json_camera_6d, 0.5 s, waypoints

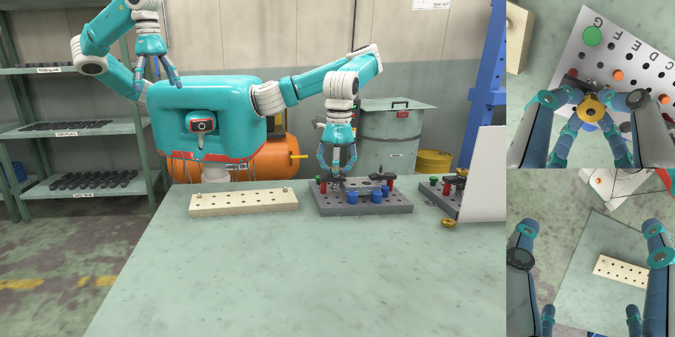R -268 -233 835, 4 93 36, 93 9 -35, 126, tips 0 -73 123, 72 0 123, 0 72 123, -72 0 123. L 220 0 800, 4 93 36, 29 -35 89, 23, tips 0 19 123, 19 0 123, 0 -18 123, -18 0 123. Base. Camera 395, -4 -93 -36
{"right": {"position": [-0.268, -0.233, 0.835], "rotation": [0.356, -0.354, 0.865, 0.933, 0.094, -0.346], "gripper": 0.126, "thumb": [0.000, -0.073, 0.123], "index": [0.072, 0.000, 0.123], "middle": [0.000, 0.072, 0.123], "ring": [-0.072, 0.000, 0.123]}, "left": {"position": [0.220, 0.000, 0.800], "rotation": [-0.956, -0.066, 0.286, 0.290, -0.354, 0.889], "gripper": 0.023, "thumb": [0.000, 0.019, 0.123], "index": [0.019, 0.000, 0.123], "middle": [0.000, -0.018, 0.123], "ring": [-0.018, 0.000, 0.123]}, "base": [0.000, 0.000, 0.000]}

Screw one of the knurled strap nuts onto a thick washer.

{"right": {"position": [-0.268, -0.233, 0.836], "rotation": [0.356, -0.353, 0.865, 0.933, 0.094, -0.346], "gripper": 0.126, "thumb": [0.000, -0.073, 0.123], "index": [0.072, 0.000, 0.123], "middle": [0.000, 0.072, 0.123], "ring": [-0.072, 0.000, 0.123]}, "left": {"position": [0.219, 0.001, 0.801], "rotation": [-0.996, 0.069, -0.054, -0.075, -0.356, 0.931], "gripper": 0.034, "thumb": [0.000, 0.025, 0.123], "index": [0.024, 0.000, 0.123], "middle": [0.000, -0.024, 0.124], "ring": [-0.024, 0.000, 0.123]}, "base": [0.000, 0.000, 0.000]}
